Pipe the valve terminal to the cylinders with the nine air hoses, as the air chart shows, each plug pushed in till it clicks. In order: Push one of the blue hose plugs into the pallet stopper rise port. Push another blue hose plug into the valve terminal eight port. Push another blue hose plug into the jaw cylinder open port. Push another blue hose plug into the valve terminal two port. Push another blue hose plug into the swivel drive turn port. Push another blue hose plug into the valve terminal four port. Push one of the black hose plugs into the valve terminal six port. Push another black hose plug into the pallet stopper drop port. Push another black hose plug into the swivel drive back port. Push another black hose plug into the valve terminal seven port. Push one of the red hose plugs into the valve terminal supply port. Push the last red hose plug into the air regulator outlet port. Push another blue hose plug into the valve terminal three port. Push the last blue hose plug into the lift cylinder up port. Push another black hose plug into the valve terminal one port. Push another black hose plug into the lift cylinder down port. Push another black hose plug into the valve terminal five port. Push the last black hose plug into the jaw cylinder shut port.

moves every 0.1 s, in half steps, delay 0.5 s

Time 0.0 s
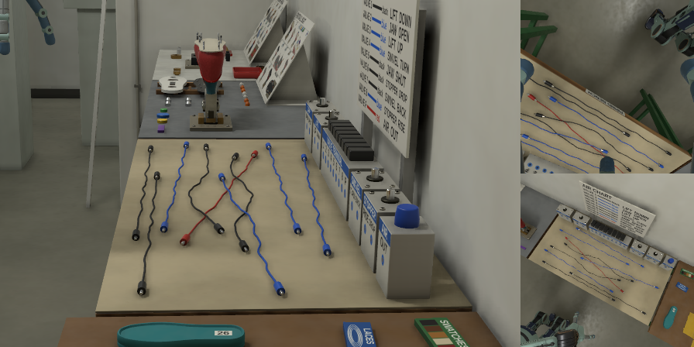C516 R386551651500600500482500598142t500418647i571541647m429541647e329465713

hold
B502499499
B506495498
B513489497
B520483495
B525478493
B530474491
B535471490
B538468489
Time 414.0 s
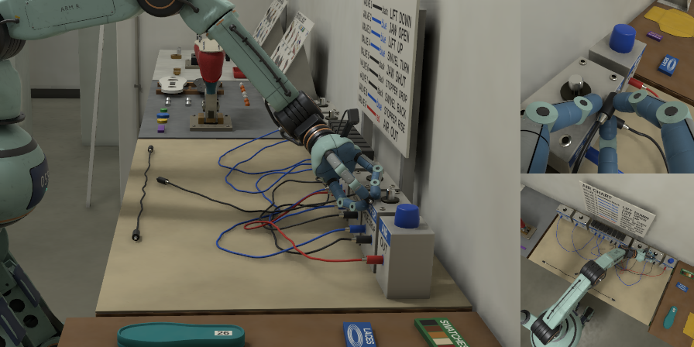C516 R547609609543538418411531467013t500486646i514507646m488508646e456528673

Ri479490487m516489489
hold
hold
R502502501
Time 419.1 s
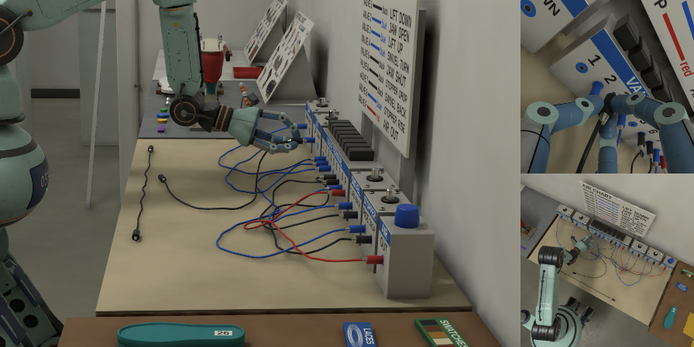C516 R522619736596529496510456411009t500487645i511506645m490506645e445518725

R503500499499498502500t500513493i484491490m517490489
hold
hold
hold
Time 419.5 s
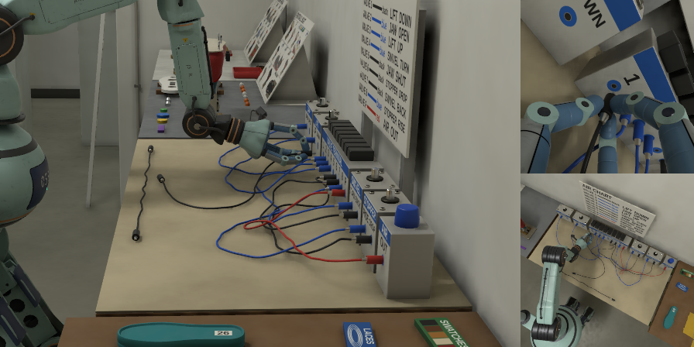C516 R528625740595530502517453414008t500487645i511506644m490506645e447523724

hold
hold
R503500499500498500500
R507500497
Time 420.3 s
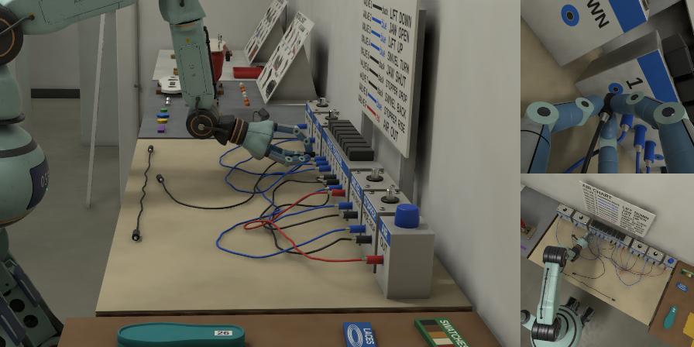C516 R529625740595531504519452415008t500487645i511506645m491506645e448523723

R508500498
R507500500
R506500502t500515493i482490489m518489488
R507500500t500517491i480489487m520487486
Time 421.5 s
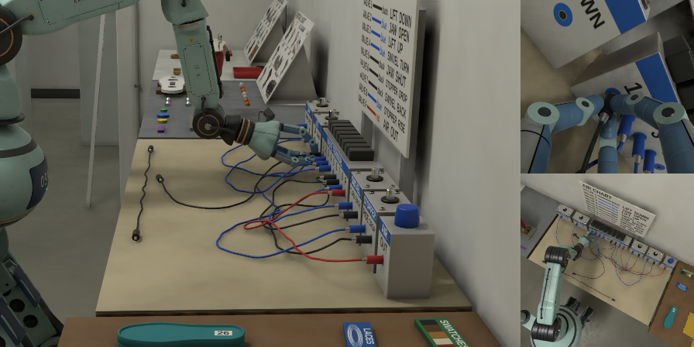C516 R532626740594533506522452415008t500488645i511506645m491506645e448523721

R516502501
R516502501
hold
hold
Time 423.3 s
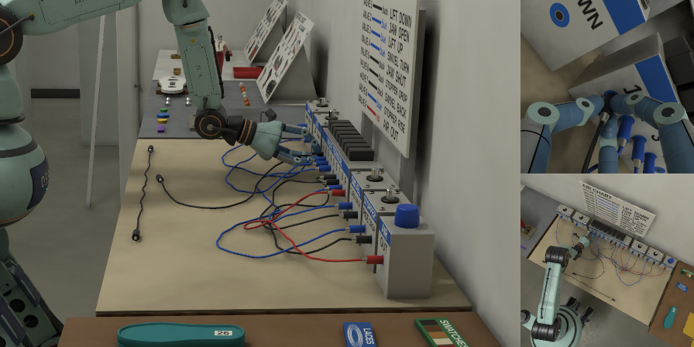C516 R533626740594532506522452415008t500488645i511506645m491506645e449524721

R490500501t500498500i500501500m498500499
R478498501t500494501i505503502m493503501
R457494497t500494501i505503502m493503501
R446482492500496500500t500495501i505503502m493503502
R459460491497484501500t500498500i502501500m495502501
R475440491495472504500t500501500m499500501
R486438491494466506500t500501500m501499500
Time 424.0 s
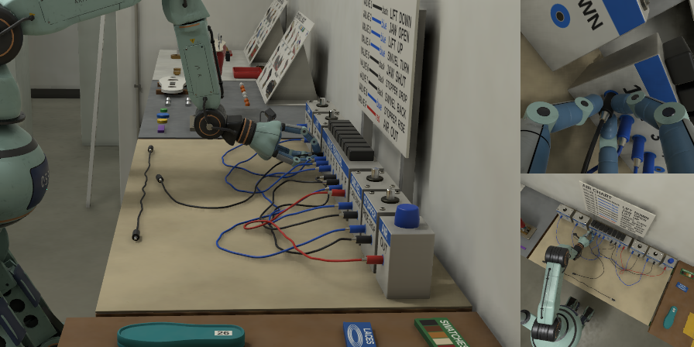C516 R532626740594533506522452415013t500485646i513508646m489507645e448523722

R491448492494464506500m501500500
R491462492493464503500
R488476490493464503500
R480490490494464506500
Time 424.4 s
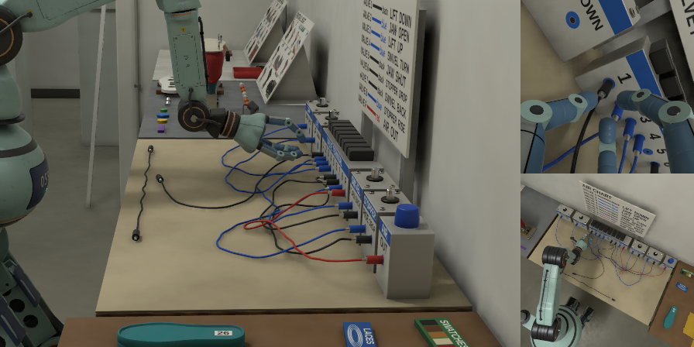C516 R522617739593534516532451419023t500481646i516509647m482510647e445512717

R474496488494464506500
R466500486494464506500
R457500485494464506500
R451502484495464504500
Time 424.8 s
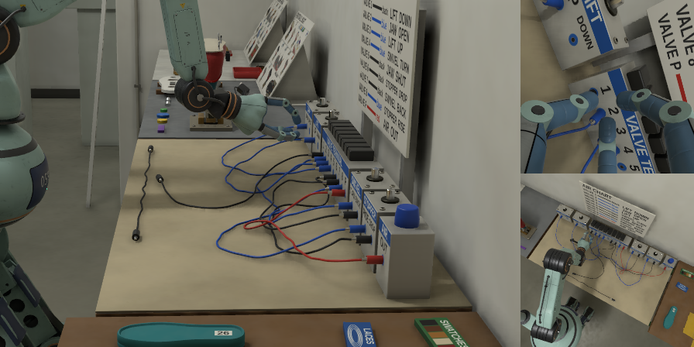C516 R520609737585538537553448433022t500482647i516509646m484510647e443502706

R446502480495462504500
R443502481494464506500
R441502482494464506500
R437504484492464505500
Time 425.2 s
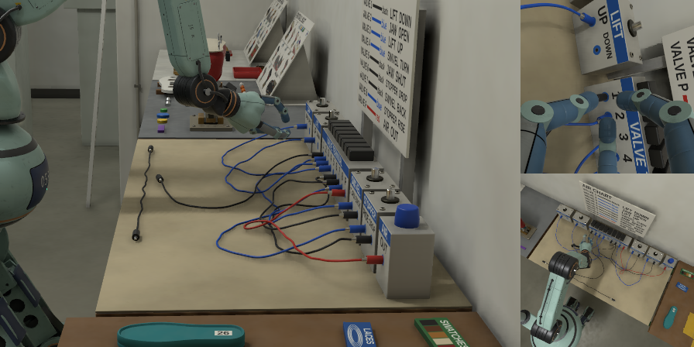C516 R512608735571543556570448451022t500482647i516509646m483510647e442498696

R433506482492462505500
R432506483494462506500
R430506484494464506500
R429508486494464506500
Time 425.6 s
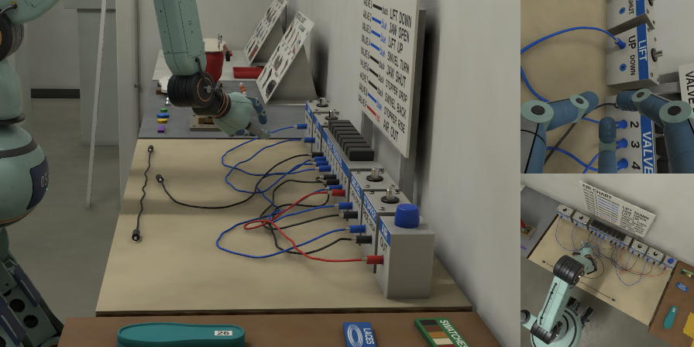C516 R498609732552548571582449474022t500482647i516509646m483510647e441496688

R427510485494464506500
R428512483494464506500
R429514481494462506500
R432514483494462506500
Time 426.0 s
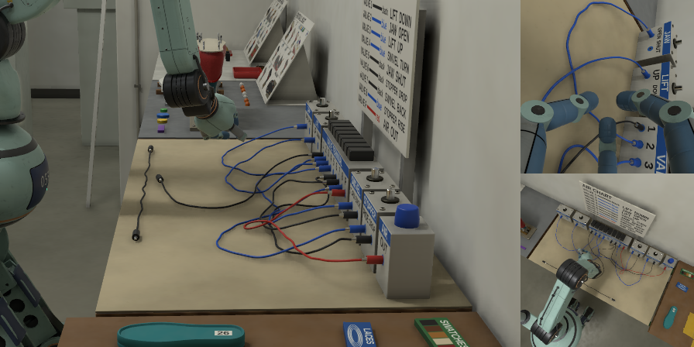C516 R483610729530553579587451499022t500482647i516509646m483510647e439493682

R436518486493464503500
R441536489493468503500
R447556490494470506500
R459560493495476504500
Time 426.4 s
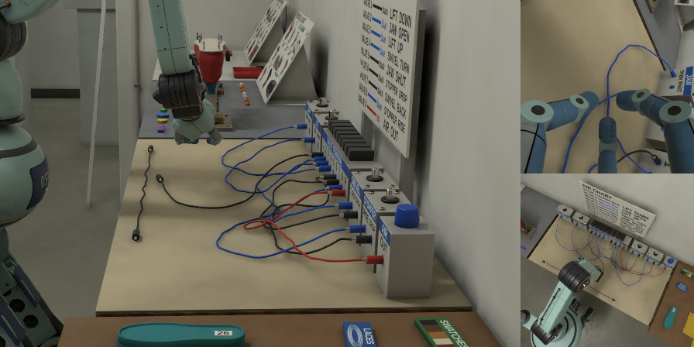C516 R466613725506557582586455525022t500482647i516509646m483510647e439493679

R470552495496484502500
R478538498497488501500
R487524499
R494512498499498502500
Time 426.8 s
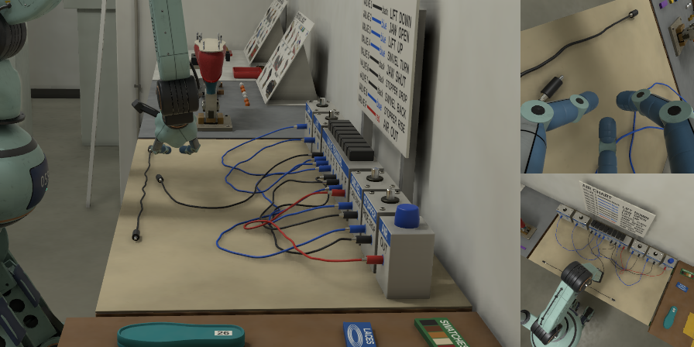C516 R452621723485561578578459547022t500482647i516509646m483510647e442498678

hold
hold
hold
R502502501
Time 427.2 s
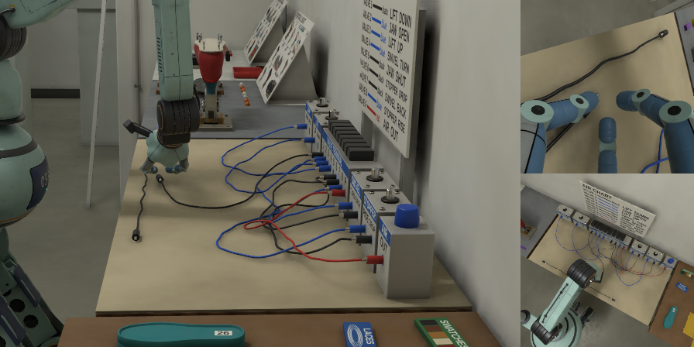C516 R446629722478562576574460554022t500482647i516509646m483510647e447505678

R503508499501498498500
R503512499
R504512498
R506508499
R506506502
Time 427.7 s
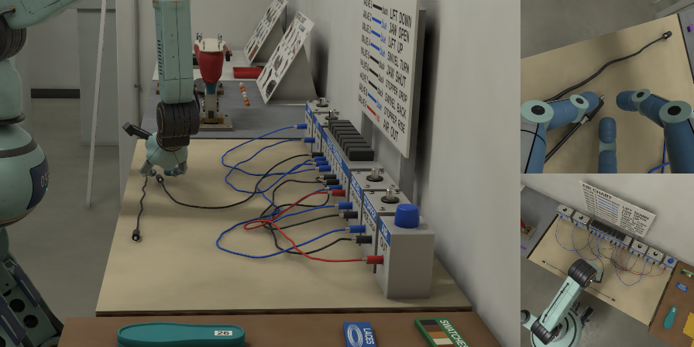C516 R446630722477562575574461554022t500482647i516509646m483510647e447505678

R508502503503500502500
R512500500506500502500t500499500
R512502500508500503500
R508502503508500503500
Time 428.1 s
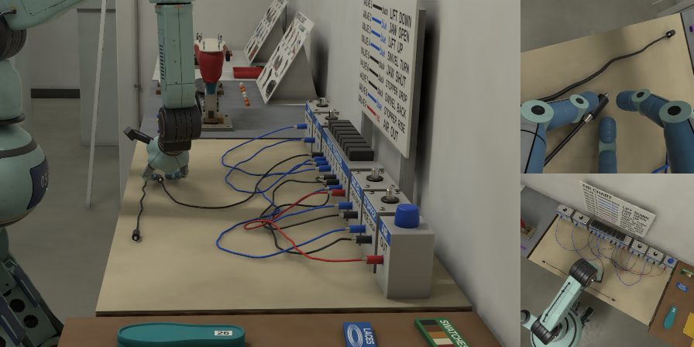C516 R447632721477561576574460555022t500482647i516509646m483510647e448508678

R504500500506500502500
hold
hold
hold
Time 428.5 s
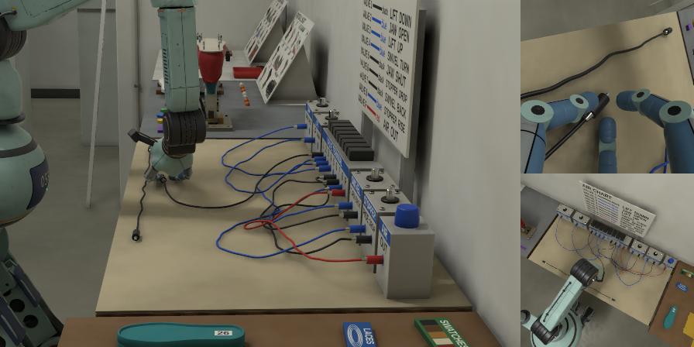C516 R449632722476559577574459554022t500481647i516509646m483510647e449509678

R499502502500504500500
R496502502500512500500
R494500501500516500500
R496500500498516499500
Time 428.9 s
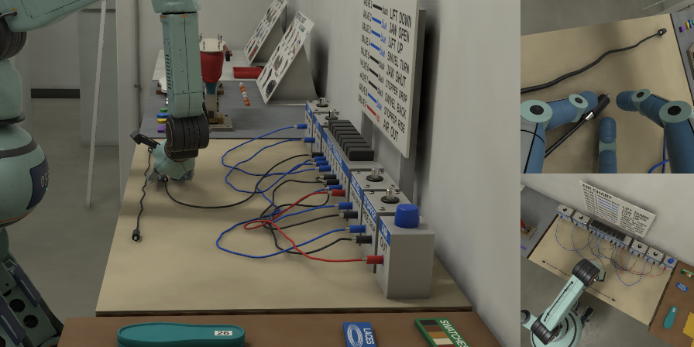C516 R450632722475556579574458552022t500481647i516509646m483510647e450512676

R498502499498510499500
R500504500500504500500
hold
R500504500
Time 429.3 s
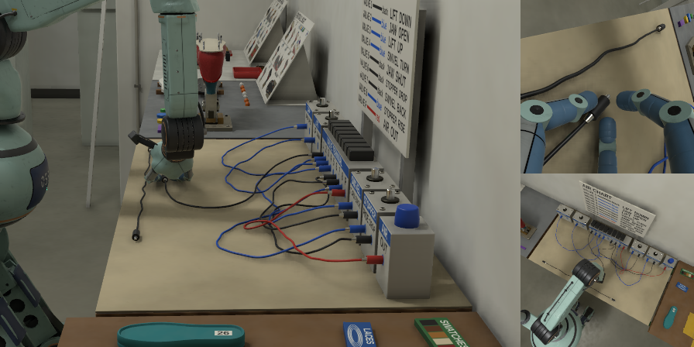C516 R449633722480556581577459548022t500481647i516509646m483510647e450512676

R500504500
hold
hold
R500504500t500501500i499499500m502498499
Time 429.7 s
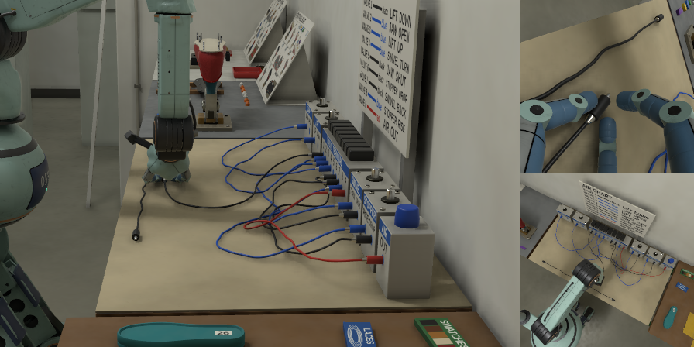C516 R449633722485556581580458543022t500481647i516509646m483510647e450511675

R501506498t500504499i495497498m506496497
Rt500504499i494497498m506496497
R502504501t500503499m505496498
hold
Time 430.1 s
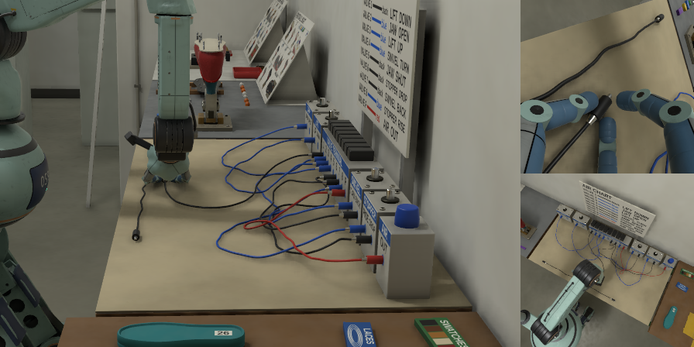C516 R449634722485556581580459543022t500481646i516509646m483510647e450512675

Ri498499499
Rm504496498
hold
Rt500502500
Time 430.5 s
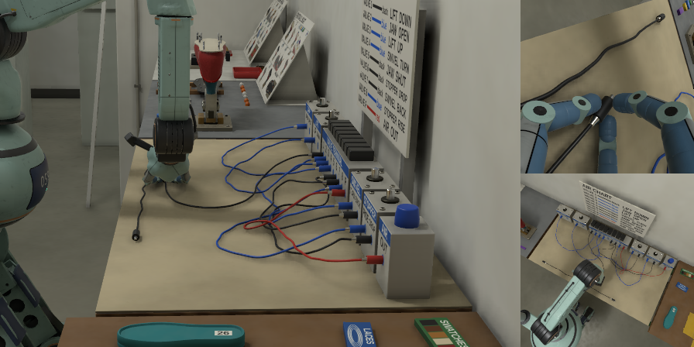C516 R449634722485556581580459543013t500485645i512507645m487508645e450513675

hold
R502500501
R502492501
R499480502
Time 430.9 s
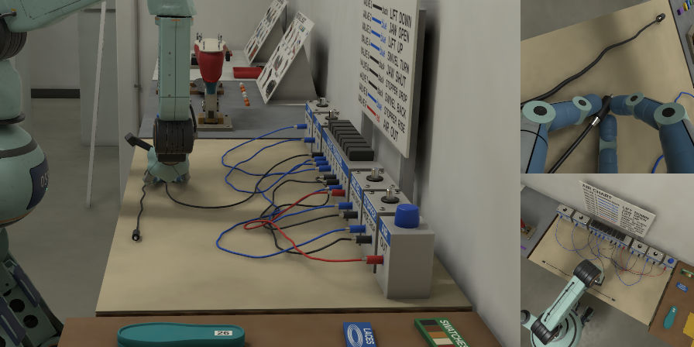C516 R449634722485556581580459543011t500485645i510506644m488508645e450513675

R501464503501500498500t500502499i501500501m501497500
R506450506500500496500
R516442515502502489500
R527440524505502482500t500503499i499500500m502496499
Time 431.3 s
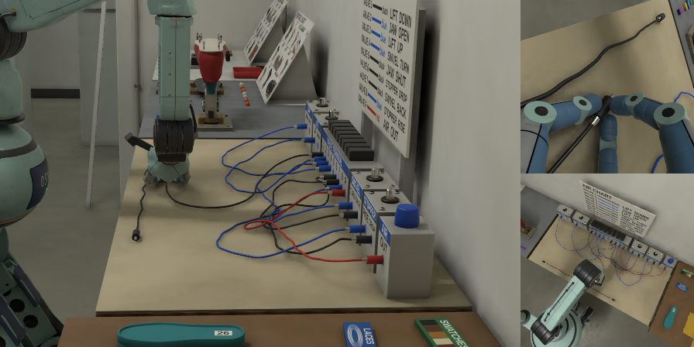C516 R449634722485556581580459543011t500485646i510506644m488508645e450513675

R536442532505502477500
R545450538505504477500
R554458539504504479500
R558462539505502482500
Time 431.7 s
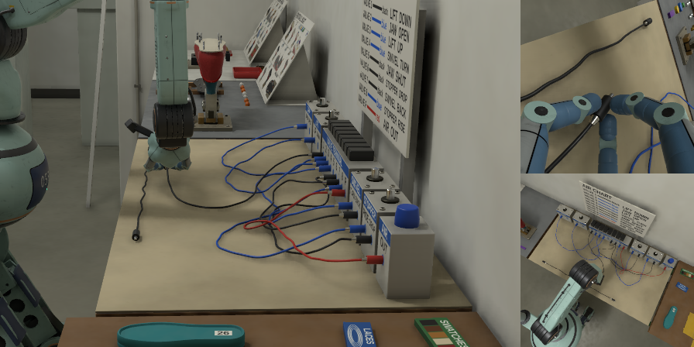C516 R451623724488556582579455542012t500485646i511506645m487508646e445502677

R561468538505502484500
R561472538504502486500
R564474540503502488500
R567476540503502488500
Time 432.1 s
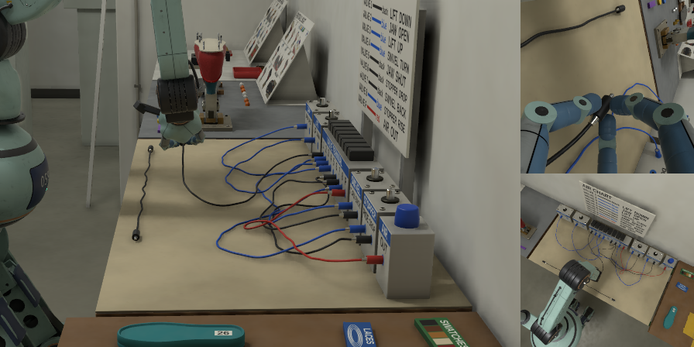C516 R459613731498555583572443540012t500485646i510506645m487508647e440495681

R565476539503502488500
R565478539503502488500m504497498
R565484539501504487500t500503499i499499500m505496498
R568490538501504487500t500504498m505496497
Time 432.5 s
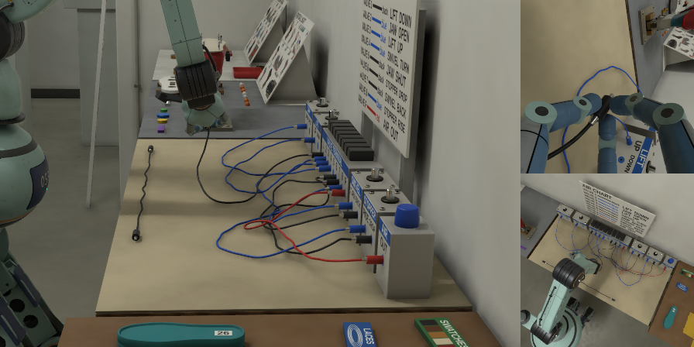C516 R473606739505553585565434538012t500485646i510506645m487508647e438492687

R572496536502502485500i498499499
R576500534502502485500
R577500532503504483500
R573498530503504483500
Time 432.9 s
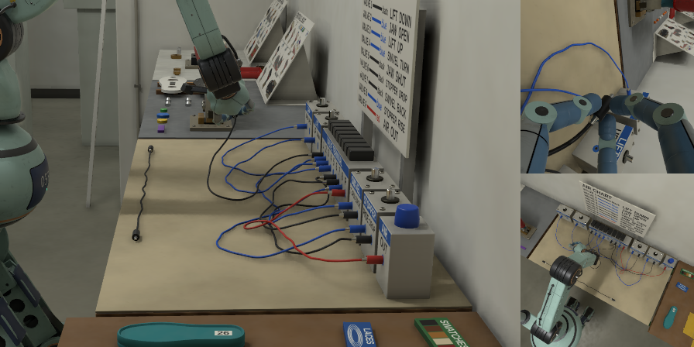C516 R488601748510551585559428536011t500485646i510506645m487508647e439493691

R572500531505504482500
R571502530504504479500
R570508520504504479500
R570514513505504477500
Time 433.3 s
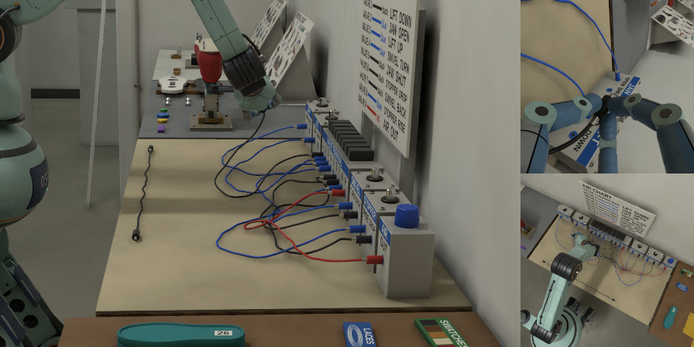C516 R504600756517548586551421534010t500485646i508505644m488508646e443499695

R561524508503504481500
R547532504501504487500m503494498
R528528504503502492500
R515518502
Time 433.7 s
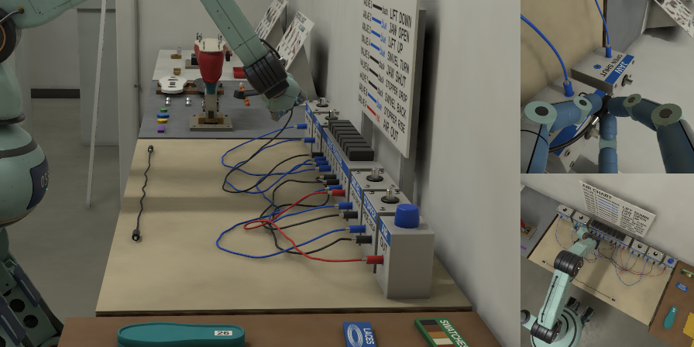C516 R522600763526542587539413531009t500485646i508505644m488508646e449510699

Rt500503499i501500501m503496498
R501502498
hold
hold
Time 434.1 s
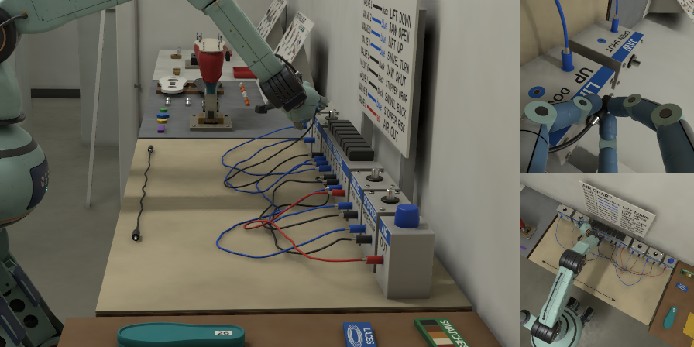C516 R533605764531538587530409529009t500485646i508505644m488507646e453518700

R501502498
R502504497t500502499m502497499
R504506498t500501500m501499500
Rt500499500i501500500m499500500
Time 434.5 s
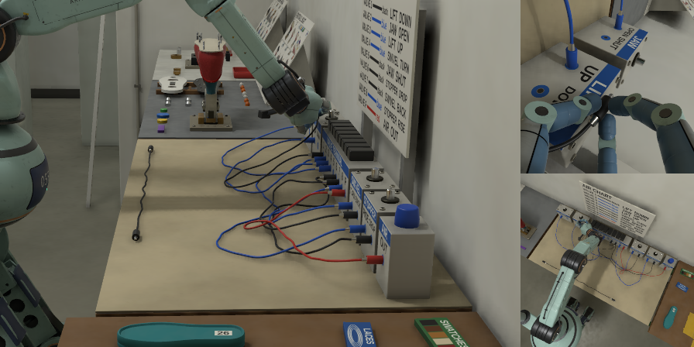C516 R534607764531537587529409528010t500485646i509505645m487507646e454522700

R504506500
R507506500
R507508500m500499500
R504506500t500501500
Ri499500500
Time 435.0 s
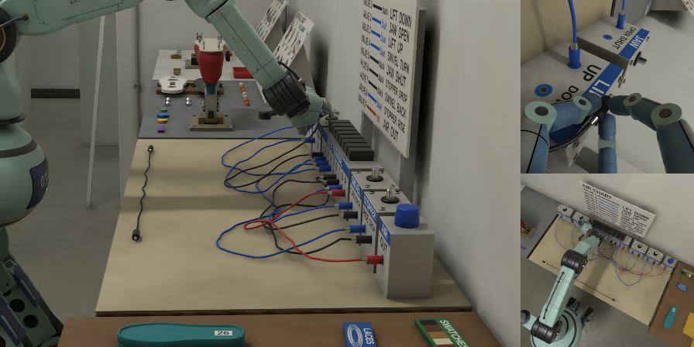C516 R534608764531537587529409528011t500485646i509505645m487508647e454523700

R502502501
Rt500504500i502502501m503498500
Rt500502499i499499500m504498498
hold
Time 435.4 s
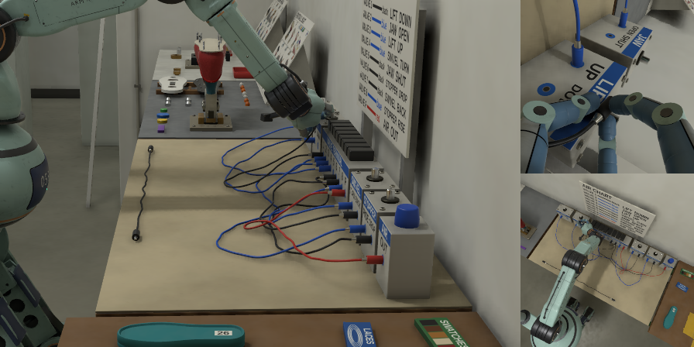C516 R536609764531537587529409528014t500483646i511506645m486508647e455525700

R502500501t500502499i497498499m504497498
hold
hold
hold
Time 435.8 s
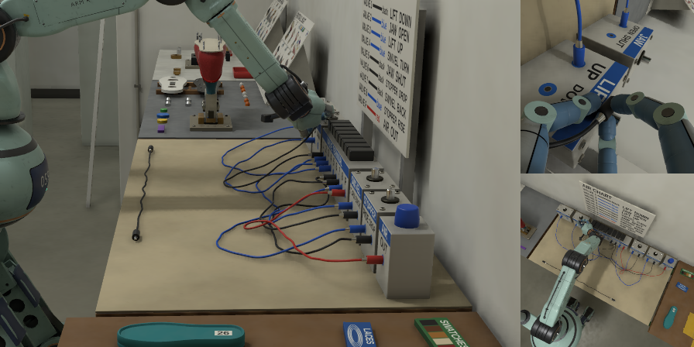C516 R536609764531537587529409528013t500485646i511507645m487508647e455525700

Rt500504498i495497498m505497497
Rt500507497i490495496m510494495
Rt500511494i485492492m515491491
Rt500511495m515491491
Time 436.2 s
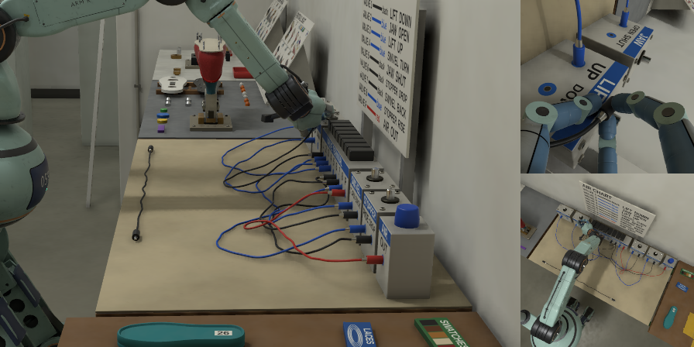C516 R536609764532537587529409528012t500485646i512507646m488507646e455525700

Rt500513494i484491490m517490490
Rt500514493i482490488m519489488
Rt500515492i480488487m521488486
hold
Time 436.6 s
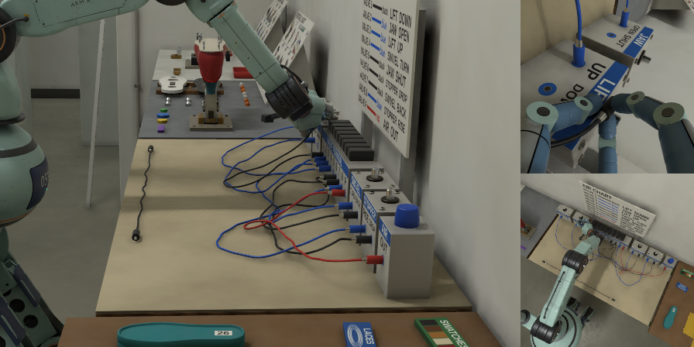C516 R536609764532537587529409528011t500486646i512506646m488507646e455525700

hold
hold
R500500500t500519489i475486482m525485481
Rt500520488i474485481m526484480
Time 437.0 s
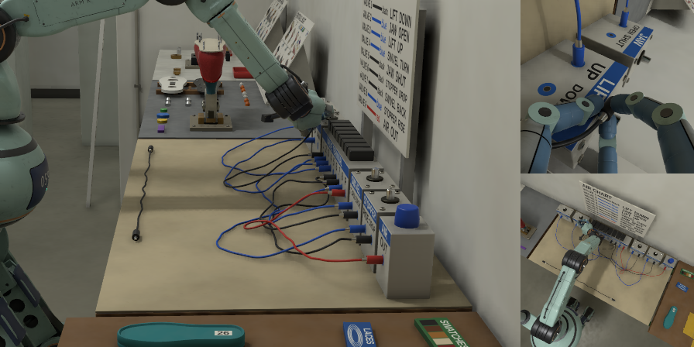C516 R536609764532537587529409528009t500488646i511506646m489507646e455525700

R500498500
Rt500518489i477487483m524486482
R496496500t500516491i478488485m523487484
R493494500t500514492i482490488m519489487
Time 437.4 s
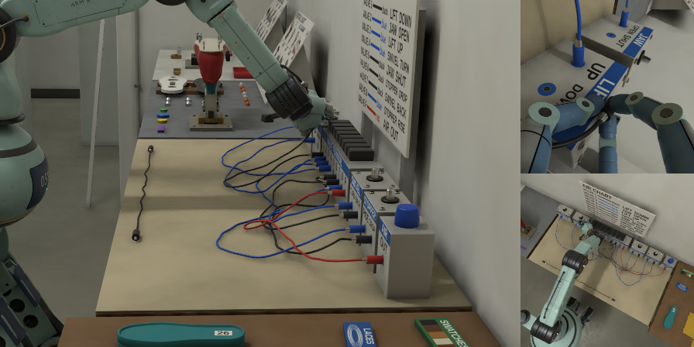C516 R536609764532537587529409528009t500488646i511506646m489507646e455525700

R491494499500504500500
R488496500503506502500
R477494500507512504500
R469490500510518506500
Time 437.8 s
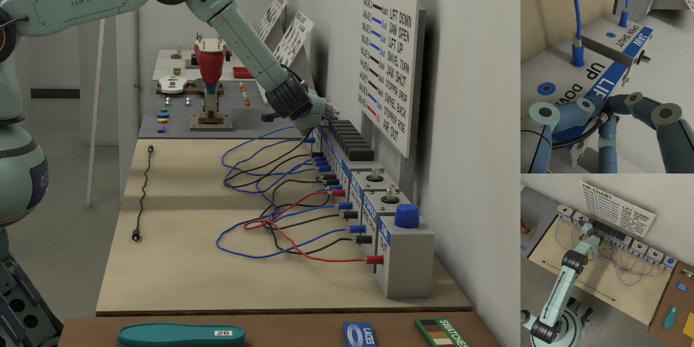C516 R536609764532537587530409528008t500488645i510506645m489506646e455524700

R468490499512522510500
R469494497516526512500
R473500497517530511500
R481506497517530511500
